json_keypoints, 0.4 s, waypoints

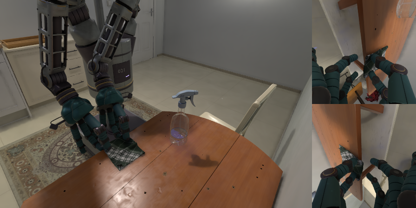R 575 -455 788, 66 11 -74, -75 -2 -66, 47, tips 0 -39 232, 37 164 207, 0 36 235, -37 162 209. L 590 -356 788, 65 -17 -74, 74 -8 67, 46, tips 0 39 232, 37 -164 206, 0 -35 235, -37 -164 207. Camera 1115 -720 1354, -56 64 -53, 74 67 2
{"right": {"points": [495.9, -468.8, 877.3, 599.9, -454.6, 810.3, 550.1, -455.6, 765.9], "thumb": [0.0, -39.4, 232.2], "index": [36.8, 163.9, 206.5], "middle": [0.0, 35.7, 234.6], "ring": [-36.8, 161.6, 209.1]}, "left": {"points": [512.1, -335.7, 876.8, 614.7, -358.9, 810.2, 565.7, -353.6, 765.9], "thumb": [0.0, 39.1, 231.9], "index": [36.8, -164.2, 206.3], "middle": [0.0, -35.5, 234.6], "ring": [-36.8, -164.1, 206.6]}}

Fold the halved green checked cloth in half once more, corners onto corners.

{"right": {"points": [496.1, -471.0, 876.6, 598.3, -454.9, 807.9, 550.2, -456.7, 765.7], "thumb": [0.0, -36.2, 231.5], "index": [36.9, 164.4, 205.9], "middle": [0.0, 36.1, 234.7], "ring": [-36.9, 166.1, 205.4]}, "left": {"points": [507.2, -337.4, 876.1, 609.6, -359.0, 809.0, 561.5, -354.5, 765.6], "thumb": [0.0, 37.2, 231.9], "index": [36.9, -163.6, 206.6], "middle": [0.0, -35.8, 235.0], "ring": [-36.9, -164.4, 206.2]}}
